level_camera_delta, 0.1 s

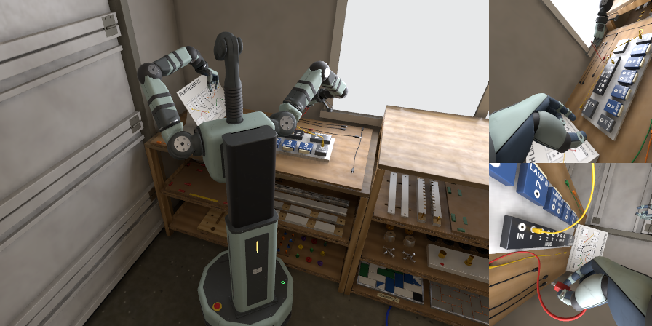R 323 797 1643, 0 69 73, -100 4 -4, 2, tips 13 30 104, 13 50 105, 5 38 53, -8 36 47. L -172 617 1503, 0 100 -1, -59 -1 -81, 13, tips 13 -21 104, 13 -57 105, 5 -37 62, -9 -34 55. Base. Camera 996, -2 58 81, 100 3 0

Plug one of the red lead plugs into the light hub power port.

R490524482500500500498t500507498i501492497m500500500r500499501 L500500500500500500501t500501500i500500500m500500500r500500500 B500500500
